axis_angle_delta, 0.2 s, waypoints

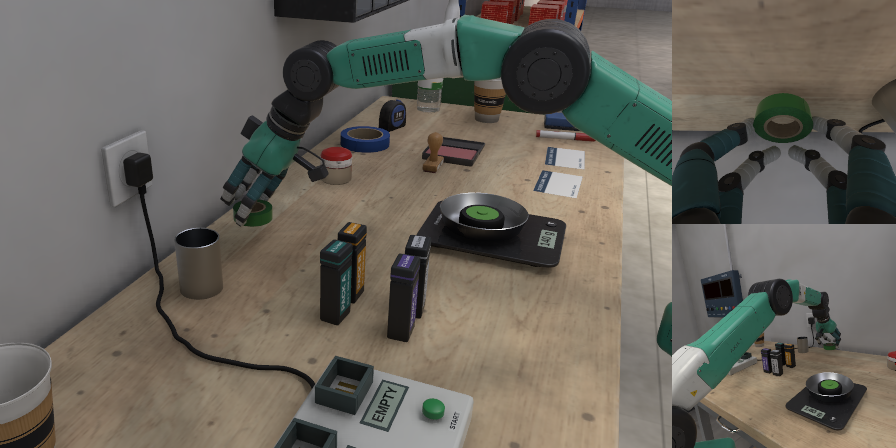R 627 -512 63, 36 -32 -87, 67 75 0, 56, tips 18 -36 146, 18 36 146, -18 12 144, -18 -12 144. Camera 851 391 484, -35 -82 -44, -92 38 1

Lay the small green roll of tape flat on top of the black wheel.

position: -2.3 1.1 1.2; rotation: 0.47 0.53 -0.71 0.7; gripper: 4.2; thumb: 0.0 0.2 0.0; index: 0.0 -0.3 0.0; middle: 0.0 0.4 0.2; ring: 0.0 -0.4 0.1
